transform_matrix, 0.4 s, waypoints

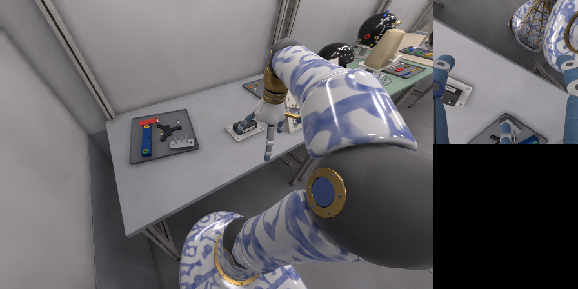R 267 -213 211, 0 0 -100, 0 100 0, 142, tips 0 -82 147, 71 41 147, -71 41 147. Base. Head -30 47. Camera 9 111 591, 59 -34 -73, -50 -87 0
matrix: -1.000 0.000 0.000 0.267 0.000 1.000 0.000 -0.213 0.000 0.000 -1.000 0.211; gripper: 0.142; thumb: 0.000 -0.082 0.147; index: 0.071 0.041 0.147; middle: -0.071 0.041 0.147
base: 0.000 0.000 0.000
head: -0.524 0.819

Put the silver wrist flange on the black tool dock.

matrix: -1.000 0.000 0.000 0.266 0.000 1.000 0.000 -0.213 0.000 0.000 -1.000 0.159
